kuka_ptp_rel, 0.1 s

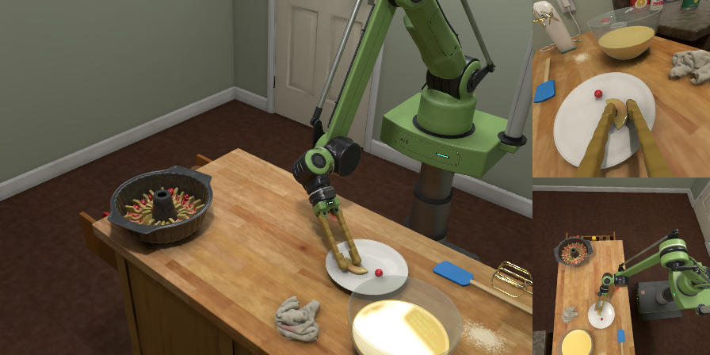R joints 5 46 153 52 76 100, 787 133 906, 30 74 -60, 93 -38 0, 20. Torso joints 305. Camera 1681 652 1798, -63 -56 -54, -67 74 1

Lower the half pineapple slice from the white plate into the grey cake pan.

PTP_REL {A1 0.06, A2 -0.37, A3 -0.38, A4 0.01, A5 0.04, A6 -0.04}
GRIP(18.3)
